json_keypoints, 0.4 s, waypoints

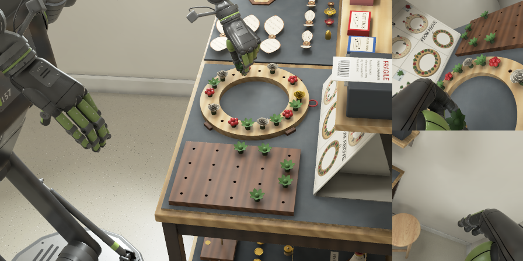R 446 -228 499, 0 0 -100, 100 0 0, 96, tips 15 -12 123, 21 106 124, 4 106 125, -13 107 122, -28 104 102. L 437 481 97, 4 -3 -100, -85 52 -5, 4, tips 15 -34 123, 16 -60 124, 7 -44 63, -10 -43 56, -22 -42 51. Base. Camera 1036 -837 1217, -37 63 -68, 90 43 -9
{"right": {"points": [446.3, -227.6, 619.3, 388.1, -227.6, 499.4, 504.1, -227.6, 499.1], "thumb": [15.0, -12.0, 123.1], "index": [21.1, 105.6, 124.2], "middle": [4.0, 106.2, 125.3], "ring": [-12.5, 106.7, 121.6], "little": [-28.1, 104.4, 102.2]}, "left": {"points": [432.2, 484.9, 216.4, 427.3, 487.4, 95.9, 447.4, 475.1, 97.2], "thumb": [15.2, -33.6, 123.4], "index": [15.8, -59.8, 124.3], "middle": [6.7, -44.4, 62.9], "ring": [-9.8, -43.2, 55.6], "little": [-22.2, -41.7, 50.7]}, "base": [0.0, 0.0, 0.000]}

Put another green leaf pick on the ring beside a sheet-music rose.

{"right": {"points": [446.2, -228.3, 619.2, 388.0, -228.2, 499.2, 504.0, -228.2, 499.1]}, "left": {"points": [383.4, 532.6, 193.5, 379.9, 534.2, 73.2, 397.0, 523.9, 74.2], "thumb": [15.5, -40.5, 121.7], "index": [16.9, -54.2, 122.3], "middle": [6.7, -43.5, 63.1], "ring": [-9.9, -42.6, 55.9], "little": [-21.5, -40.8, 51.5]}, "base": [-0.2, -0.1, 0.000]}
